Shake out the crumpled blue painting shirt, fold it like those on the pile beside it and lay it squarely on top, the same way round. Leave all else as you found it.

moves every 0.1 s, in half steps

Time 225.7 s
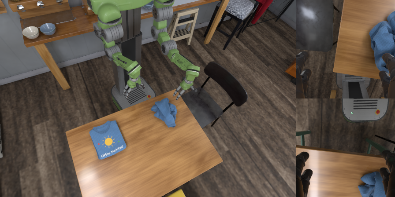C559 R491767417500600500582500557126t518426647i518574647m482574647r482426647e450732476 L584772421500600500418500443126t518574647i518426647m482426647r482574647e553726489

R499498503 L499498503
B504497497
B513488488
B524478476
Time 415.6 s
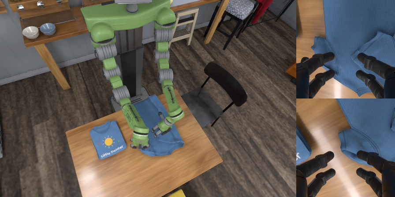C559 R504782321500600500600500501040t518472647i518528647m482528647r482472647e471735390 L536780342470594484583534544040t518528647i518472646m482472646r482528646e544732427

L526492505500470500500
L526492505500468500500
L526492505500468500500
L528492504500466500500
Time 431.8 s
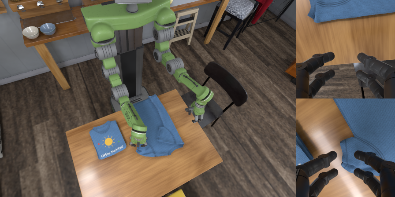C559 R502787325500600500600500498030t518477647i518523646m482523646r482477647e469738394 L594762365505599491474510596040t518528647i518472646m482472646r482528646e558718439

R504522500
R504526500i500501500
R504526500499498498500i500500501m500499500
R503524501
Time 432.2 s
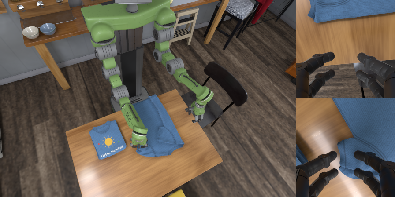C559 R503792325500600500600500498029t518477647i518523646m482523646r482478647e470740394 L594762365505599491474510596040t518528647i518472646m482472646r482528646e558718439

R503522501i500499500
R503520498t500501500
R502518499498498501500
R501514502
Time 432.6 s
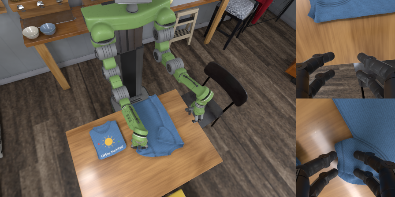C559 R503797324500600500600500499028t518478647i518522646m482522646r482478647e470742394 L594762365505599491474510596040t518528647i518472646m482472646r482528646e558718439

R501508502500500500500
hold
hold
hold
R499500503
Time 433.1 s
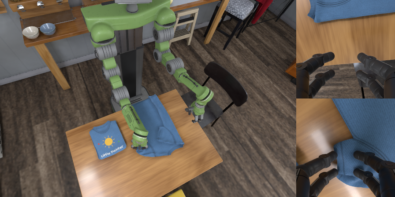C559 R504798324500600500600500499027t518478647i518522646m482522646r482478647e470742394 L594762365505599491474510596040t518528647i518472646m482472646r482528646e558718439

R499504503
R499508503
R498508501
R498508501
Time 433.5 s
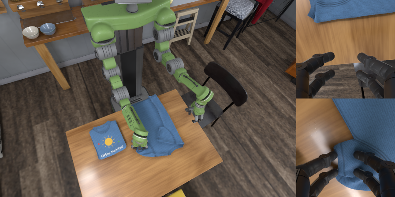C559 R504800324500600500600500499027t518478647i518522646m482522646r482478647e470743394 L594762365505599491474510596040t518528647i518472646m482472646r482528646e558718439

R498508501
R499508503m500500501
hold
R497508502i500501501
hold
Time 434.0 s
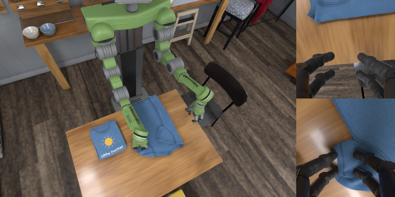C559 R504800324501600499600499499027t518478647i518521646m482521646r482478647e470743394 L594762366505599491474510596040t518528647i518472646m482472646r482528646e558718438

Rt500502499i500499500m500499500r500503499
R498510504t500506499i500494499m500494499r500508498
Rt500509497i500489497m500489497r500513496
Rt500508497i500488496m500488496r500512496
Rt500508497i500488496m500488496r500512496
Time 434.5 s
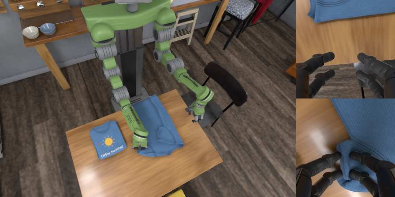C559 R504801324501600500600499499010t518487644i518512643m482512643r482488643e470743394 L594762365505599491474510596040t518528647i518472646m482472646r482528646e558719438

R497506502t500504499i500495499m500495499r500505499
Rt500500501i500500502m500500502r500500501
R498506504t500498502i500503503m500502503r500498502
R498508504t500498502i500504503m500503503r500497502
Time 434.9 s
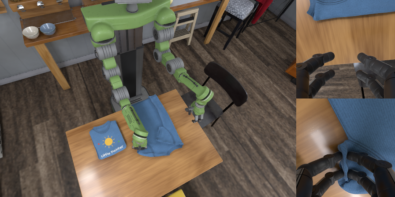C559 R504801324500600499600500499004t518488644i518509643m482509643r482490644e470743394 L594762366505599491474510596040t518528647i518472646m482472646r482528646e558718438

R498510504m500504502
Ri500504502m500504502
Ri500504502m500505502r500498501
Rt500498501i500505502
R499510503t500496502i500506503m500506503r500496502
Rm500506503
Rm500506503
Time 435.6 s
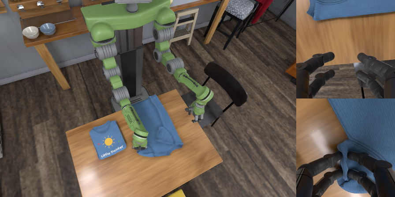C559 R504801324500600499600500499007t519487646i518511645m482510644r482487646e470743393 L594762366505599491474510596040t518528647i518472646m482472646r482528646e558718438

Rt500499501i500502501m500503502r500501500
R499510505t500503499i500496499m500497500r500506498
Rt500507497i500491496m500492497r500512495
Rt500511495i500486494m500487494r500516493
R498508504t500514494i500481491m500482491r500520490
R498508504t500515493i500480490m500480490r500521489
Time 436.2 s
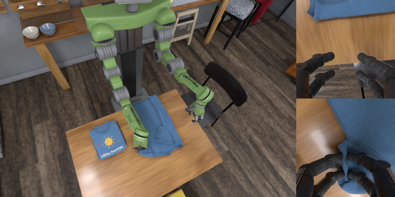C559 R504801324500600499600500499001t518490644i518507643m482508643r482492644e470743394 L594762365505599491474510596040t518528647i518472646m482472646r482528646e558718438

Rt500520490i500473485m500473485r500528483
R499510503t500521489i500472483m500472484r500529482
Rt500521488i500471482m500471483r500530481
Rt500522488r500531481
R500508504
hold
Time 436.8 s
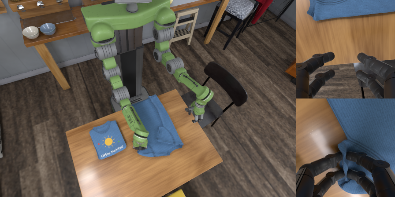C559 R505801324500600500600500499000t518491644i518507643m482507643r482492644e470743393 L594762365505599491474510596040t518528647i518472646m482472646r482528646e558718438

hold
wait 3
R499502503
R500492504
R500484504502498499500m500471482
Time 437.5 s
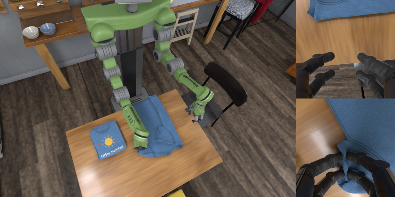C559 R505800324500600500600500499000t518491645i518507643m482507643r482492644e470743394 L594762365505599491474510596040t518528647i518472646m482472646r482528646e558719438

R502478503r500531480
R505474504500498500500
R506474506500496500500
R509474507500494500500
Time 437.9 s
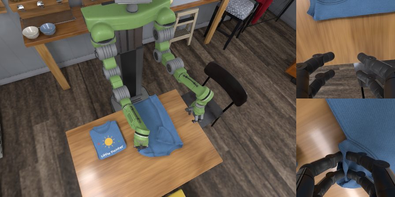C559 R506795325500600500600500502000t518491645i518507643m482507643r482492644e471741393 L594762365505599491474510596040t518528647i518472646m482472646r482528646e558718439

R511474507500492500500
R516472507500492500500
R517472509500490500500
R521474511500490500500
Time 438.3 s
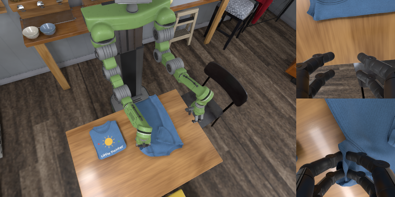C559 R510789326500600500600500509000t518491645i518507643m482507643r482492644e473738394 L594762365505599491474510596040t518528647i518472646m482472646r482528646e558718439

R522474513500488500500
R526476512500486500500
R529478513500484500500
R530480515500484500500
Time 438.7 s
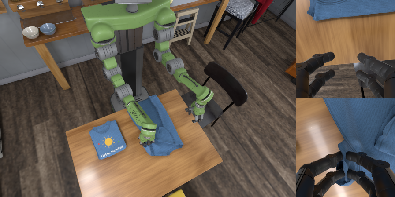C559 R515785328500600500598500518000t518491645i518507643m482507643r482492644e475736394 L594762365505599491474510596040t518528647i518472646m482472646r482528646e558718439

R531480517500482500500
R533482516502480499500
R535486516502480499500
R536490518500480500500
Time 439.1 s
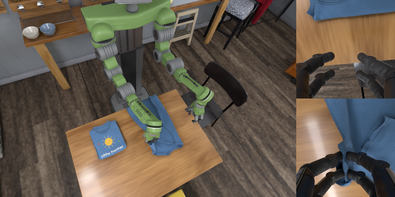C559 R523782332500600501594500533000t519491645i518507643m482507643r482492644e479734394 L594762365505599491474510596040t518528647i518472646m482472646r482528646e558718439

R536492518500480500500
R536494518500480500500
R536498518500480500500
R536500518499480498500
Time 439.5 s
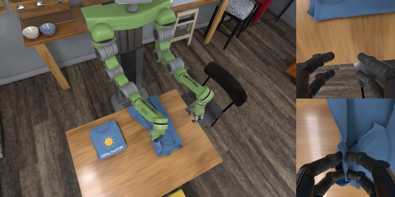C559 R531781335500600501588500547000t519491645i518507643m482507643r482492644e483732395 L594762365505599491474510596040t518528647i518472646m482472646r482528646e558718439

R536504518499480498500
R535504516499480498500
R533508516500482500500
R530512515500482500500
